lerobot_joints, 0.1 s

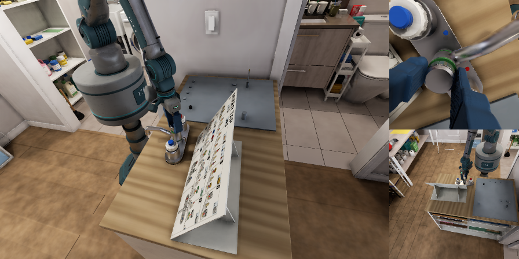R joints 32 38 119 0 23 -79, 429 -248 98, 0 0 -100, -74 67 0, 34. Torso joints 305. Base. Camera 694 -761 615, -23 68 -70, 97 25 -8
{"j1.pos": 31.8, "j2.pos": 37.9, "j3.pos": 118.7, "j4.pos": -0.4, "j5.pos": 23.1, "j6.pos": -79.4, "grip.pos": 38, "t1.pos": 305.0, "forward.pos": 0.0, "left.pos": 0.0, "turn_left.pos": 0.0}

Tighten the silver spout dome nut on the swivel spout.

{"j1.pos": 31.4, "j2.pos": 38.0, "j3.pos": 118.8, "j4.pos": -0.4, "j5.pos": 23.1, "j6.pos": -69.1, "grip.pos": 31, "t1.pos": 305.0, "forward.pos": 0.0, "left.pos": 0.1, "turn_left.pos": 0.0}
